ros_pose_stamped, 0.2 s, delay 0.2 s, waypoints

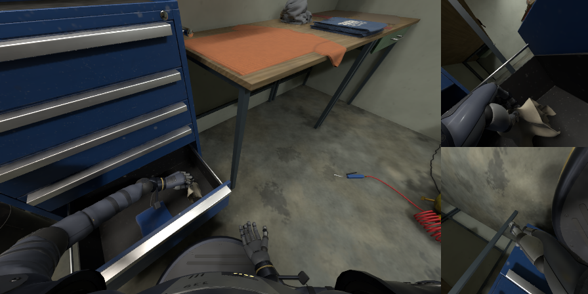R 291 -125 390, 94 21 29, 29 0 -96, 0, tips 64 96 80, 24 80 104, 4 85 111, -13 77 104, -32 99 105. L 491 172 279, 19 -37 -91, -43 80 -41, 4, tips 14 -45 122, 21 -57 126, 4 -72 125, -12 -74 122, -27 -77 109. Base. Head 0 49. Camera 128 0 1008, 66 0 -75, 0 -100 0
right_pose: {position: {x: 0.2908, y: -0.1248, z: 0.3895}, orientation: {x: -0.478, y: 0.359, z: -0.520, w: 0.610}}
right_gripper: {position: 0.0000}
right_thumb: {thumb_x: 0.0643, thumb_y: 0.0959, thumb_z: 0.0795}
right_index: {index_x: 0.0237, index_y: 0.0801, index_z: 0.1035}
right_middle: {middle_x: 0.0044, middle_y: 0.0846, middle_z: 0.1107}
right_ring: {ring_x: -0.0133, ring_y: 0.0766, ring_z: 0.1036}
right_little: {little_x: -0.0321, little_y: 0.0988, little_z: 0.1052}
left_pose: {position: {x: 0.4914, y: 0.1723, z: 0.2785}, orientation: {x: -0.238, y: 0.948, z: -0.206, w: 0.049}}
left_gripper: {position: 0.0044}
left_thumb: {thumb_x: 0.0138, thumb_y: -0.0450, thumb_z: 0.1215}
left_index: {index_x: 0.0214, index_y: -0.0575, index_z: 0.1261}
left_middle: {middle_x: 0.0042, middle_y: -0.0715, middle_z: 0.1252}
left_ring: {ring_x: -0.0121, ring_y: -0.0743, ring_z: 0.1215}
left_little: {little_x: -0.0272, little_y: -0.0767, little_z: 0.1088}
base: {forward: 0.0000, left: 0.0000, turn_left: 0.000}
head: {pan: 0.001, tilt: 0.849}

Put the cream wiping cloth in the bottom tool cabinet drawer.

right_pose: {position: {x: 0.2908, y: -0.1248, z: 0.3896}, orientation: {x: -0.479, y: 0.352, z: -0.524, w: 0.610}}
right_thumb: {thumb_x: 0.0646, thumb_y: 0.0957, thumb_z: 0.0797}
right_index: {index_x: 0.0239, index_y: 0.0806, index_z: 0.1032}
right_middle: {middle_x: 0.0044, middle_y: 0.0848, middle_z: 0.1113}
right_ring: {ring_x: -0.0134, ring_y: 0.0765, ring_z: 0.1036}
right_little: {little_x: -0.0322, little_y: 0.0987, little_z: 0.1052}
left_pose: {position: {x: 0.4730, y: 0.1959, z: 0.2557}, orientation: {x: -0.237, y: 0.943, z: -0.225, w: 0.053}}
left_gripper: {position: 0.0000}
left_thumb: {thumb_x: 0.0171, thumb_y: -0.0585, thumb_z: 0.1156}
left_index: {index_x: 0.0202, index_y: -0.0445, index_z: 0.1212}
left_ring: {ring_x: -0.0120, ring_y: -0.0745, ring_z: 0.1216}
left_little: {little_x: -0.0271, little_y: -0.0768, little_z: 0.1087}
head: {pan: 0.001, tilt: 0.848}
